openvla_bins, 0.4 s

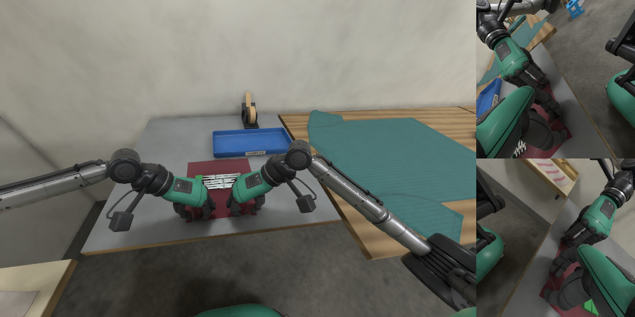R 21 147 449, -3 72 70, -99 6 -10, 28, tips 15 23 125, 24 67 125, 6 65 125, -10 40 66, -21 39 60. L -112 157 434, -3 72 69, -99 6 -10, 24, tips 15 -24 125, 24 -63 126, 6 -64 125, -10 -40 66, -21 -39 60. Base. Camera 431, 3 -72 -69

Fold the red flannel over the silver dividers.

123 127 128 128 128 128 33 128 133 128 128 124 128 128 123 128 128 128 128 128 128 128 132 126 129 128 128 128 21 128 124 127 128 133 128 128 133 128 128 128 128 128 128 128 128 128 128
